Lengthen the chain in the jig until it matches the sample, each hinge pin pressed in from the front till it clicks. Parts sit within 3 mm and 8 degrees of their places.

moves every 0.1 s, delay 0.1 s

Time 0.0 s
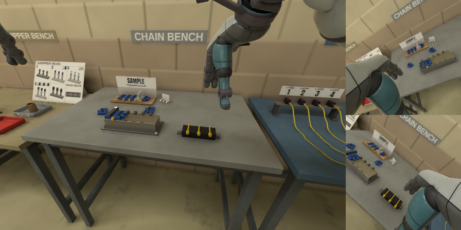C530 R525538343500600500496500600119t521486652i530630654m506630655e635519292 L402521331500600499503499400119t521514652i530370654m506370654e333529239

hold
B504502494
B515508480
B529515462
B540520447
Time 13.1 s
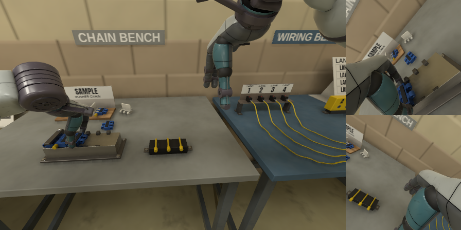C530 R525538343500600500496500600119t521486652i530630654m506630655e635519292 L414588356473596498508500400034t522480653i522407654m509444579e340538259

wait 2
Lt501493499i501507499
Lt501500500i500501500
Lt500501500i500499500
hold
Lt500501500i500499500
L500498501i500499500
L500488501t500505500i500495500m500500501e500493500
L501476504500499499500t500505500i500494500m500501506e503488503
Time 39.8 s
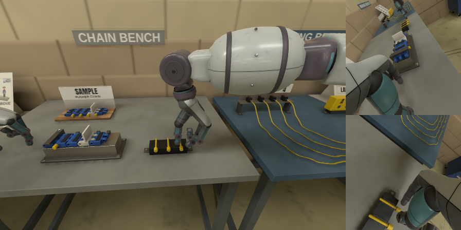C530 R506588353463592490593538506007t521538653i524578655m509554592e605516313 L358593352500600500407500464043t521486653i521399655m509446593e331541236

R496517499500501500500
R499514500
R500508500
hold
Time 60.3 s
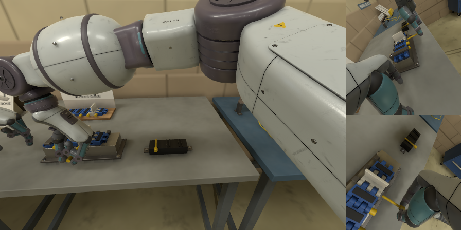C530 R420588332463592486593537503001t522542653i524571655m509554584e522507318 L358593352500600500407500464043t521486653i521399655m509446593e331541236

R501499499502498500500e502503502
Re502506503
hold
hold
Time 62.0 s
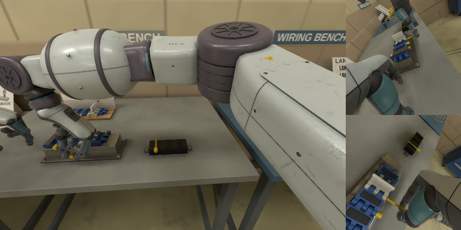C530 R419588336463592486593537505001t522542653i524571655m509554584e523518322 L358593352500600500407500464043t521486653i521399655m509446593e331541236

R500500506
R500499505
R500500505
hold
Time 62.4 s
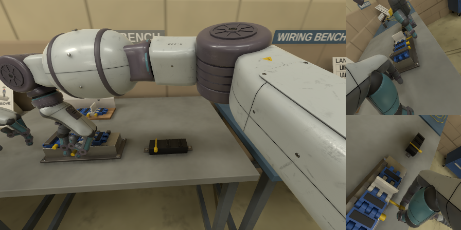C530 R419588338463592486593537505001t522542653i524571655m509554584e523518322 L358593352500600500407500464043t521486653i521399655m509446593e331541236

R500500502
hold
hold
R500500501499500500500t501503499i501497499
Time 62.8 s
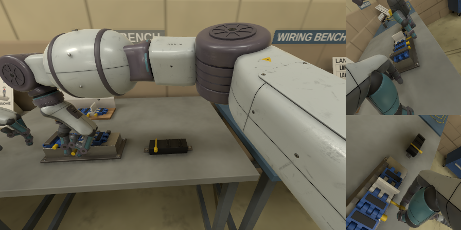C530 R419588339464592486593537505001t521542653i524571656m509554584e523519322 L358593352500600500407500464043t521486653i521399655m509446593e331541236

Rt500501500i500499500
Rt500499500i500501500
hold
Rt500499500i500501500
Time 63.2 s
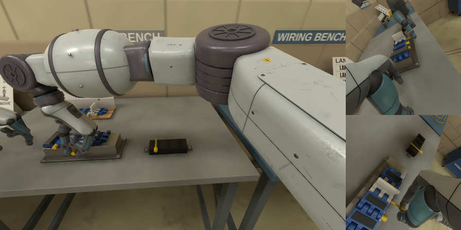C530 R419588339464592485593537505002t521541653i524572656m509554584e523519322 L358593352500600500407500464043t521486653i521399655m509446593e331541236

Rt501499500i500501500
Rt500497500i499503500
Rt500497500i499504500m500500501
Rt500499500m500499504
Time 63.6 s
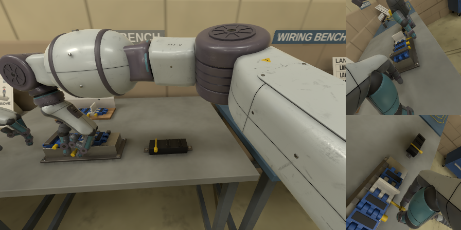C530 R419588339464592486593537505005t521539653i524574656m509554584e523519322 L358593352500600500407500464043t521486653i521399655m509446593e331541236

Rt500501500m500500506
R500500499i500500499m500500506
R500500495502500500500m500500503
R501500490503501500500m500500502
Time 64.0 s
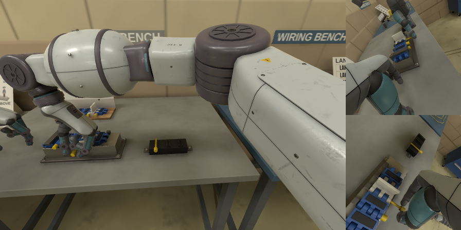C530 R419588339463592486593537505006t521539653i524576655m509554591e523519322 L358593352500600500407500464043t521486653i521399655m509446593e331541236

R501500488503501500500e503490498
R501499490503501500500e501484496
R500499494m500500501e500487496
R500500498500500500500
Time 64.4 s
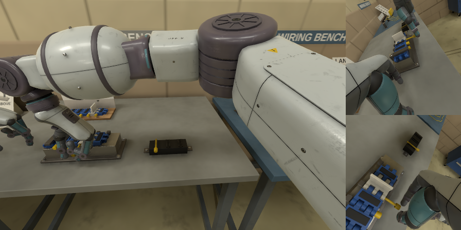C530 R420588335463593491593537505005t521539653i524576655m509554592e524515321 L358593352500600500407500464043t521486653i521399655m509446593e331542236

hold
hold
hold
R500500499
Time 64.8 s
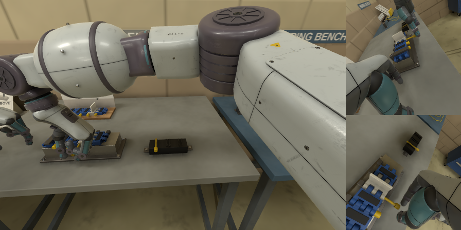C530 R420587335463592490593537505005t521539653i524576655m509554593e524513321 L358593352500600500407500464043t521486653i521399655m509446593e331541236

R500500499
R500500499
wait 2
R499499499t500504500i500497500
R497499498t500506500i500496500e497496498
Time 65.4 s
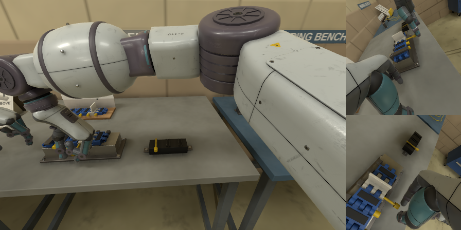C530 R420587334463592490593537505005t521539653i524576655m509554593e524513321 L358593352500600500407500464043t521486653i521399655m509446593e331541236

R495498498t500506500i500496500e495494497
R495498498t500506500i500496500
R497499500t500505500i500496500
R498500503t500505500i500495500e499505501
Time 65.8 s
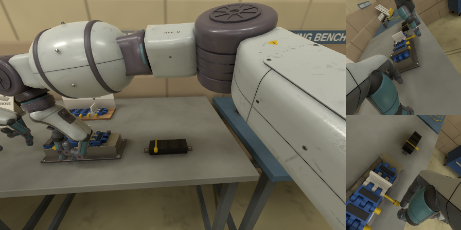C530 R418587334463592490593537505000t521546654i524572655m509554593e522512320 L358593352500600500407500464043t521486653i521399655m509446593e331541236

R499500505t500504499i501495500e500510503
R500500505t500504499i500497499e501513504
R500500506t501513496i502487496m500500498e501510503
R500500507t502517494i503484494m500499496
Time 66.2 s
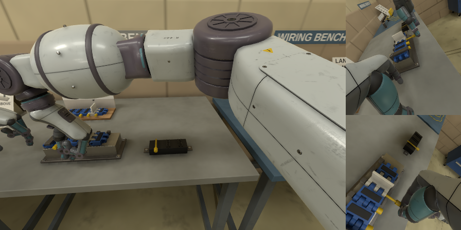C530 R418587335463592490593537505000t521550653i525568655m509554593e522516321 L358593352500600500407500464043t521486653i521399655m509446593e331541236

R500500508t501508497i502491497
R500501508t501503499i501496499m500500496
R500500508t500502499i500497499m500500496
R500500509m500500496
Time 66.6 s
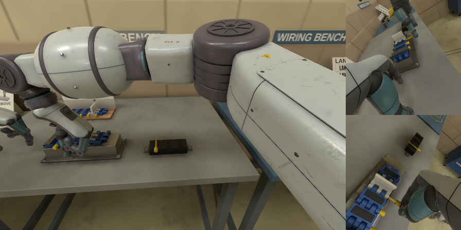C530 R418587337463592490593537505000t521552653i525568655m509553588e521517322 L358593352500600500407500464043t521486653i521399655m509446593e331541236

R500500510i501496499m500501497
R500501511m500501499
R499501510
R499500509
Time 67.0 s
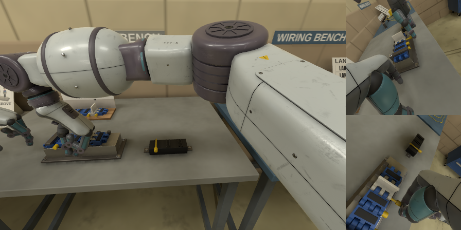C530 R417587340463592490593537505000t521552653i524569656m509554584e521518322 L358593352500600500407500464043t521486653i521399655m509446593e331541236

R500500509m500500501
R500501510
R500501510
R500500509
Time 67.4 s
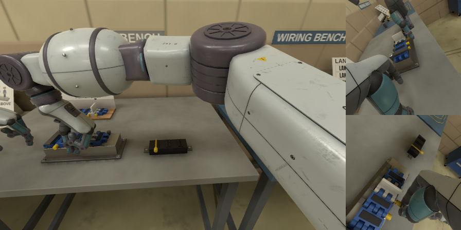C530 R417587342463592490593537505000t521552653i524569656m509554585e520518322 L358593352500600500407500464043t521486653i521399655m509446593e331541236

R500500508i501495498
hold
R500501504
hold
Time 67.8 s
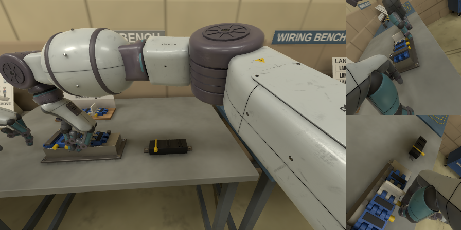C530 R417587344463592490593537505000t521552653i524569655m509554585e520519322 L358593352500600500407500464043t521486653i521399655m509446593e331541236

hold
R506493497t501501499i501497499m500500501
R513484492t501495500i500502500m500500503
R526477494t500488500i499509500m500500506e527483502
R539476500t500487501i498511500m500500506e540483503
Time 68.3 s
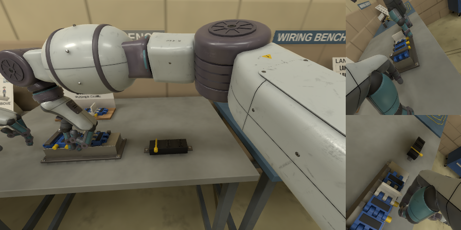C530 R420584342463593490593537505000t521550652i525568655m509554587e523517322 L358593352500600500407500464043t521486653i521399655m509446593e331541236

R548482505i499508500e547476500
R552491507e547473497
R554496508e551483498
R554499507e552493499
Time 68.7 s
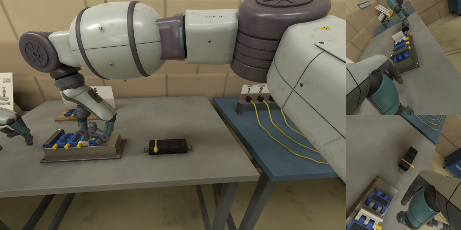C530 R438577344463592491592538505008t521538653i523579655m509554592e541507322 L358593352500600500407500464043t521486653i521399655m509446593e331541236

R555500507e551497498
R554501507e549498496
R554502507
R552504507
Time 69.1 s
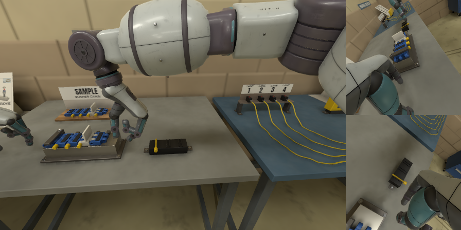C530 R461577347463592491592538505009t521537653i524579655m509554592e563505321 L358593352500600500407500464043t521486653i521399655m509446593e331541236

R547512507
R538521505
R522526503e519511499
R507523501e505507501
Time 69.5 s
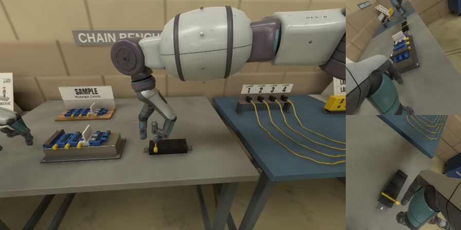C530 R480581350463592491592538505009t521537653i524579655m509554592e581509319 L358593352500600500407500464043t521486653i521399655m509446593e331541236

R500514500
hold
hold
hold
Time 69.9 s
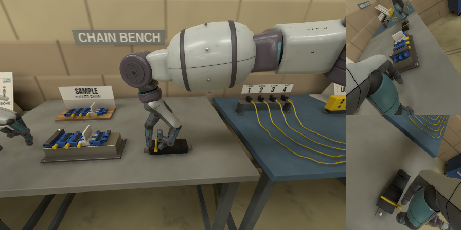C530 R483588350463592490593537505009t521537653i524579655m509554592e583511320 L358593352500600500407500464043t521486653i521399655m509446593e331541236

hold
hold
hold
R500500501
R500500501
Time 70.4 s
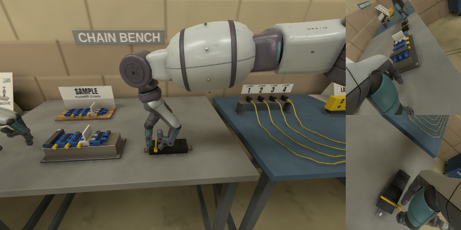C530 R483588350463593491593537505009t521537653i524579655m509554592e583511320 L358593352500600500407500464043t521486653i521399655m509446593e331541236

hold
hold
R500508500
R500515499
R500517499
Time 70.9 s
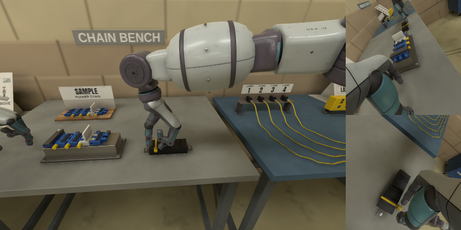C530 R483589351463593491593537505009t521537653i524579655m509554592e583511320 L358593352500600500407500464043t521486653i521399655m509446593e331541236

R500512500
R500506500
hold
R500501500
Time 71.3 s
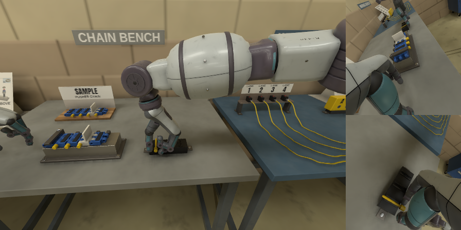C530 R482594350463593490593537505008t521537653i524579655m509554592e583514321 L358593352500600500407500464043t521486653i521399655m509446593e331541236

hold
hold
hold
Rt500505500i500497500
Rt500506500i500496500
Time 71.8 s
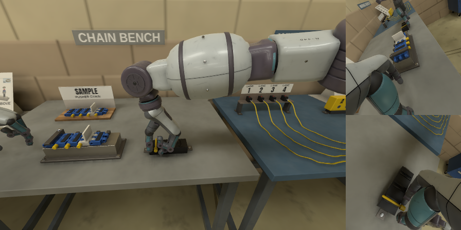C530 R482594350463593491593537505008t521537653i524579655m509554592e583514321 L358593352500600500407500464043t521486653i521399655m509446593e331541236

Rt500506500i500495500
Rt500505500i500495500
Rt500505500i501494500
Rt500500499i500496500
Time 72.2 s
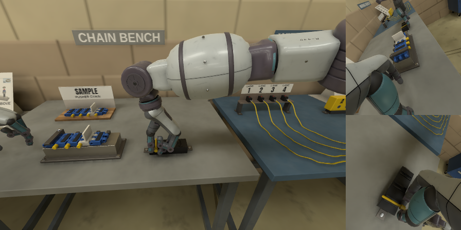C530 R482594350463593491593537505000t521543654i524574655m509554592e583514321 L358593352500600500407500464043t521486653i521399655m509446593e331541236

Rt501504498i501496498
Rt501505498i501495498m500500496
R500493500t501505499i501497499
R500482499t500504499m500500496
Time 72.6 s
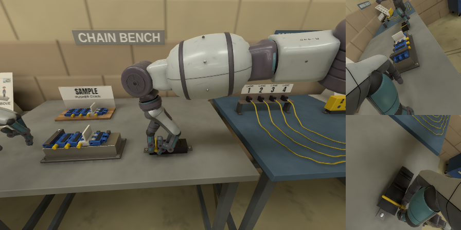C530 R482594350463593491593537505000t521544653i524573655m509554591e583514321 L358593352500600500407500464043t521486653i521399655m509446593e331541236

R497469496m500500497e497482495
R490460492m500500497
R477463488499501500500
R463478485
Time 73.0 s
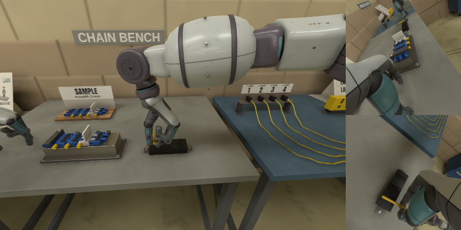C530 R481583348463592491593538505000t521545653i524573655m509554586e582508319 L358593352500600500407500464043t521486653i521399655m509446593e331541236

R452492483499501500500e458492506
R449499482499501500500t501503499i500495498e454495506
R449499481499501500500t501502500e454498505
R451500481499501500500t501503499m500500499e452491500
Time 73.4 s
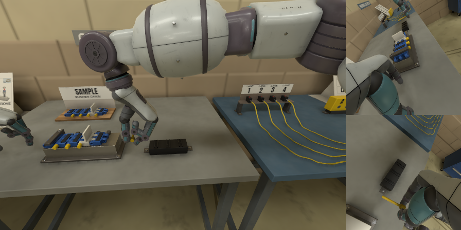C530 R463577341463592490593537503000t521545653i524573655m509554586e566504321 L358593352500600500407500464043t521486653i521399655m509446593e331541236

R451501481499502500500t501505499e448475491
R451505482i501495499m500500498e447469485
R454512483500501501500t501506499m500501498e450477486
R461522487499501501500m500501497e456489489
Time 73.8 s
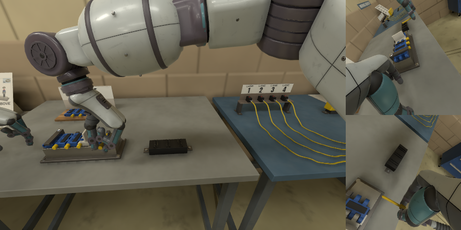C530 R442578333464593490593537501000t521545653i524573655m509554584e544496318 L358593352500600500407500464043t521486653i521399655m509446593e331541236

R472525495i501494498e467502496
R484522506e483515504
R493513510e495517507
R499506506t501505499i500495499e500511505
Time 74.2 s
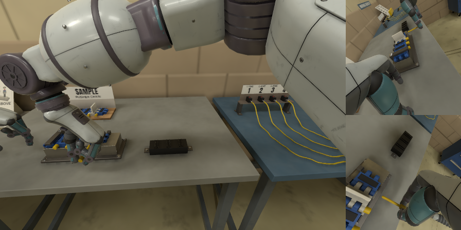C530 R430587330464592489593537499000t521545653i524573655m509555582e530496316 L359593352500600500407500464043t521486653i521399655m509446593e331541236

R500501501t501503499i500497499m500500501
Rm500499502
Rm500499503
hold
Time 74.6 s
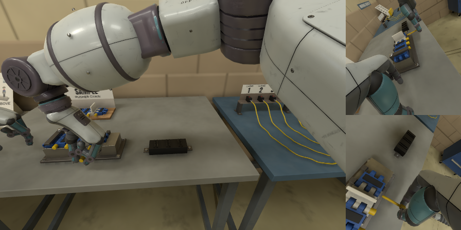C530 R429588332463592489593537499000t522545653i524573655m509555583e529499317 L358593352500600500407500464043t521486653i521399655m509446593e331541236

hold
hold
R501500500
hold
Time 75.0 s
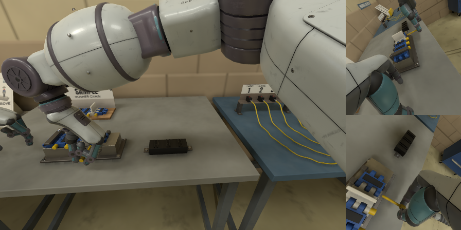C530 R429588332463592489593537499000t522545653i524573655m509554585e529499317 L358593352500600500407500464043t521486653i521399655m509446593e331541236

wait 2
R499500501
R498499503e500507503
R498499505e501509504
R499500506e501511505
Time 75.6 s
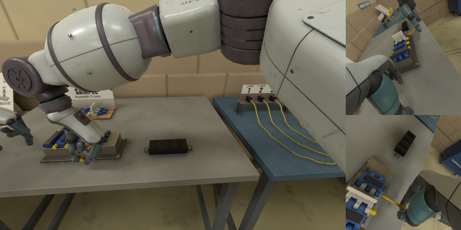C530 R429588332463592489593537499000t522545653i524573655m509554585e529500317 L358593352500600500407500464043t521486653i521399655m509446593e331541236

R499500506e502509504
R500500506e502509504
R500500506e502509504
R500500506501500500500e502512505
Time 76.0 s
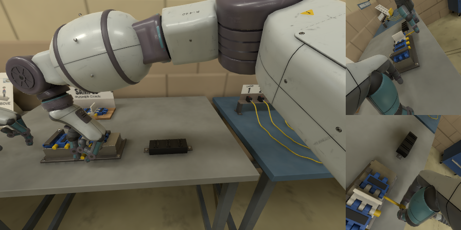C530 R428588335463592489593537499000t522545653i524573655m509554585e530504319 L358593352500600500407500464043t521486653i521399655m509446593e331541236

R500501506e502513505
R500502505501499500500e501513505
R500500505e502510504
R500500505e501511504
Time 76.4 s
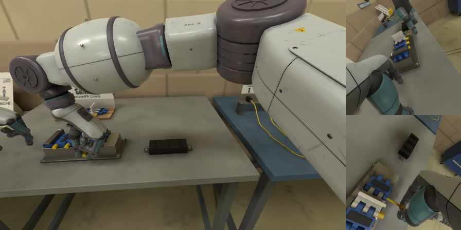C530 R428588337463592490593537500000t522545653i524573655m509554585e531509321 L358593352500600500407500464043t521486653i521399655m509446593e331541236

R500501505501499500500e502512504
R500502505e502510503
R500501505e501507502
Re501504501
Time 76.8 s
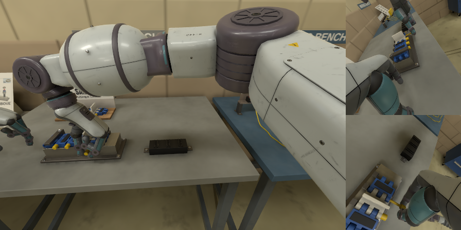C530 R428588339463592490593537502000t522545653i524573655m509554585e531514323 L358593352500600500407500464043t521486653i521399655m509446593e331541236

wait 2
Rt501502499
Rt500501500i500499500
Rt500499500i500501500
hold
Rt500499500i500501500
Ri500501500
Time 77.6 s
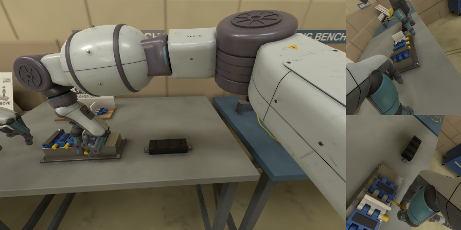C530 R428588340463592490593537502000t521544653i524574655m509554585e532514323 L358593352500600500407500464043t521486653i521399655m509446593e331541236

Rt500498500i499503500
Ri500502500
Rt501497500i500501500m500500503
Rm500500506
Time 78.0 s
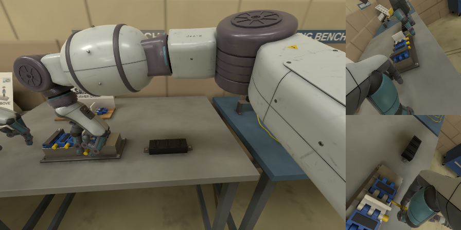C530 R428588340463592490593537502003t521542653i524576655m509554585e532514323 L358593352500600500407500464043t521486653i521399655m509446593e331541236

R500500499500499500500m500500506
R500500494m500500503
R501500490501498500500m499500502
R501500488m499500502e502489497
